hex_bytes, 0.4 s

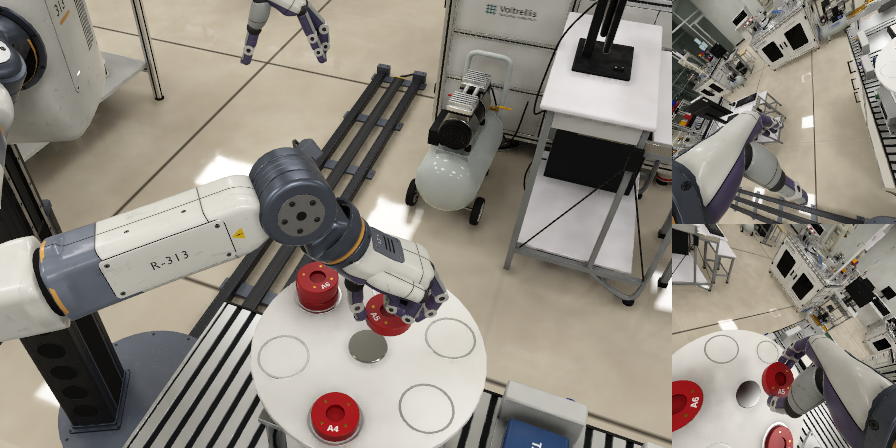R 61 554 438, 0 100 0, 100 0 9, 50, tips 15 12 124, 24 77 125, 7 77 125, -10 42 56, -22 42 51. L -83 457 860, 0 100 0, -100 0 -9, 96, tips 15 12 123, 21 -106 124, 4 -106 125, -13 -107 122, -28 -104 102. Base. Camera 1746, 0 69 72, 100 0 0

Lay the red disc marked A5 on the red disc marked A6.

A246777B7800800800A33800800800800800800800800800800800800800800800800800800800800800000800800800800800800800800800800800800800800800800800800
